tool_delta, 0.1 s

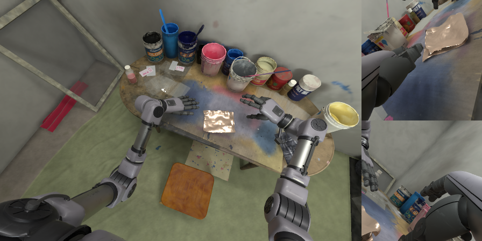R 314 590 340, -50 66 56, -55 -74 38, 94, tips 30 0 126, 26 107 124, 5 110 125, -11 41 75, -27 38 71. L -1 678 350, 21 97 9, -90 23 -36, 29, tips 56 -104 74, 30 -143 97, 5 -154 102, -20 -145 97, -44 -122 85. Base. Camera 1197, 0 91 42, 100 0 0

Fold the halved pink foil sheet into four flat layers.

R500500500500500500502t488488497i500499501m500496500r500499493l500499489 L500500500500500500499t500501500m500500500r500500500l500500500 B500500500
